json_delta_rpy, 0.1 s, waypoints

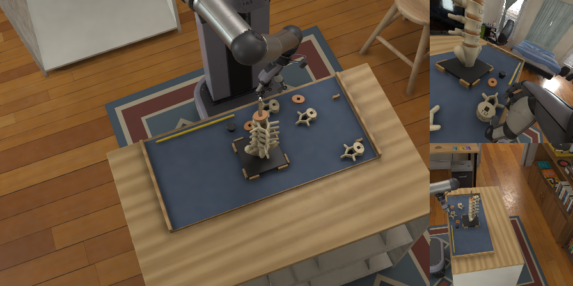R 317 -15 844, 46 1 -89, 0 -100 -1, 25, tips 13 13 90, 13 65 91, 5 36 62, -8 34 55. Base. Camera 1181 -386 2475, -43 8 -90, 33 94 -7

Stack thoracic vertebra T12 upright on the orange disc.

{"arm": {"position": {"x": 0.1, "y": -1.3, "z": -2.4}, "grip": 0.32, "thumb": {"thumb_x": 0.2, "thumb_y": -1.5, "thumb_z": 0.8}, "index": {"index_x": -0.3, "index_y": 0.1, "index_z": 0.0}, "middle": {"middle_x": 0.0, "middle_y": -0.2, "middle_z": 0.4}, "ring": {"ring_x": 0.0, "ring_y": -0.4, "ring_z": -0.8}}, "base": {"forward": 0.0, "left": 0.1, "turn_left": 0.0}}
